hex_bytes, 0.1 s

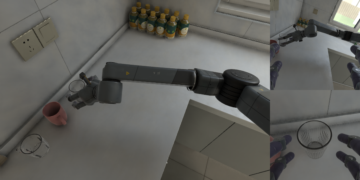R -252 604 439, -63 62 47, 60 0 80, 100, tips 22 -59 176, 22 60 176, -22 59 176, -22 -59 176. L -228 366 -38, 43 22 88, 88 -30 -36, 151, tips 22 88 176, 22 -88 176, -22 -88 176, -22 88 176. Camera 686, 0 80 60, 100 0 0

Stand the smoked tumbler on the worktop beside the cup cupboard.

80C7FF70D8008008004288007CD8008008318008008318008007CF800800800800800800800000800800800800800800800800800800800800
